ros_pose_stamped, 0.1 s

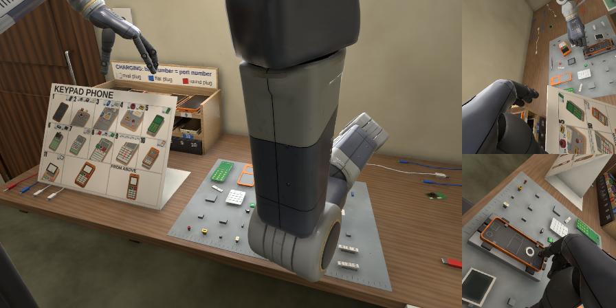R 378 -254 859, 0 -5 -100, 5 100 -5, 61, tips 15 -5 124, 15 99 126, 7 43 74, -10 40 66, -21 39 60. L 429 196 1153, 0 0 -100, -42 91 0, 96, tips 15 12 123, 21 -106 124, 4 -106 125, -13 -107 122, -28 -104 102. Base. Camera -141 -245 1294, 83 25 -49, 29 -96 1
right_pose: {position: {x: 0.3779, y: -0.2536, z: 0.8594}, orientation: {x: -0.026, y: -0.999, z: 0.023, w: 0.000}}
right_gripper: {position: 0.0612}
right_thumb: {thumb_x: 0.0148, thumb_y: -0.0053, thumb_z: 0.1242}
right_index: {index_x: 0.0150, index_y: 0.0987, index_z: 0.1259}
right_middle: {middle_x: 0.0066, middle_y: 0.0431, middle_z: 0.0743}
right_ring: {ring_x: -0.0102, ring_y: 0.0400, ring_z: 0.0660}
right_little: {little_x: -0.0211, little_y: 0.0389, little_z: 0.0596}
left_pose: {position: {x: 0.4287, y: 0.1957, z: 1.1528}, orientation: {x: 0.217, y: -0.976, z: 0.001, w: 0.000}}
left_gripper: {position: 0.0960}
left_thumb: {thumb_x: 0.0150, thumb_y: 0.0120, thumb_z: 0.1231}
left_index: {index_x: 0.0211, index_y: -0.1057, index_z: 0.1242}
left_middle: {middle_x: 0.0040, middle_y: -0.1062, middle_z: 0.1253}
left_ring: {ring_x: -0.0126, ring_y: -0.1069, ring_z: 0.1216}
left_little: {little_x: -0.0282, little_y: -0.1044, little_z: 0.1022}
base: {forward: 0.0000, left: 0.0000, turn_left: 0.000}

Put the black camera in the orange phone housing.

right_pose: {position: {x: 0.3780, y: -0.2530, z: 0.8629}, orientation: {x: -0.025, y: -0.999, z: 0.024, w: 0.001}}
right_gripper: {position: 0.0593}
right_thumb: {thumb_x: 0.0145, thumb_y: -0.0045, thumb_z: 0.1247}
right_index: {index_x: 0.0149, index_y: 0.0981, index_z: 0.1248}
right_middle: {middle_x: 0.0066, middle_y: 0.0431, middle_z: 0.0744}
right_ring: {ring_x: -0.0102, ring_y: 0.0399, ring_z: 0.0660}
right_little: {little_x: -0.0216, little_y: 0.0389, little_z: 0.0599}
left_pose: {position: {x: 0.4290, y: 0.1955, z: 1.1527}, orientation: {x: 0.217, y: -0.976, z: 0.001, w: 0.000}}
base: {forward: -0.0002, left: -0.0001, turn_left: 0.000}
